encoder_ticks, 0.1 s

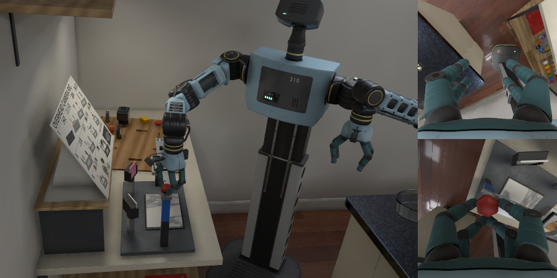R joints 69 19 -56 57 -122 100 -32, 603 -177 253, 0 -1 -100, -48 -88 0, 30, tips 19 -23 130, 19 23 130, -19 4 131, -19 -6 131. L joints 83 79 -61 126 -78 108 -41, 361 301 400, 0 0 -100, 0 -100 0, 60, tips 19 38 131, 19 -38 131, -19 -37 131, -19 38 131. Torso joints 827. Base. Camera 1510 353 978, -81 -37 -46, -46 89 9
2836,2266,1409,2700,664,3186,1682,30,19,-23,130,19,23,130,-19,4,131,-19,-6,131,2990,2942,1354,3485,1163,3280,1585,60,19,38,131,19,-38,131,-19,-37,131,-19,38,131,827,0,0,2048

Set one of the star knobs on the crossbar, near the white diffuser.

2834,2252,1419,2685,649,3188,1824,16,19,-12,127,19,6,124,-19,-15,119,-19,15,120,2990,2942,1354,3484,1163,3280,1585,60,19,39,131,19,-37,131,-19,-38,131,-19,38,131,827,0,0,2048
